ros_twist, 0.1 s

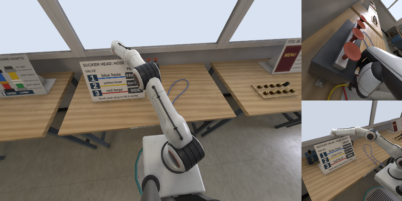R 696 200 878, -8 9 -99, -11 -99 -8, 0, tips 17 55 153, 26 81 157, 9 63 89, -14 60 80, -31 59 73. Base. Camera 10 150 1518, 56 -5 -83, -10 -100 0

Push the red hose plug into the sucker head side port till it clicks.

twist: {linear: {x: -0.046, y: 0.003, z: -0.004}, angular: {x: -0.08, y: 0.10, z: 0.00}}
gripper: {position: 0.000}
thumb: {thumb_x: 0.000, thumb_y: 0.000, thumb_z: 0.000}
index: {index_x: 0.000, index_y: 0.000, index_z: 0.000}
middle: {middle_x: 0.000, middle_y: 0.000, middle_z: 0.000}
ring: {ring_x: 0.000, ring_y: 0.000, ring_z: 0.000}
little: {little_x: 0.000, little_y: 0.000, little_z: 0.000}
cmd_vel: {linear: {x: 0.005, y: 0.001}, angular: {z: 0.00}}
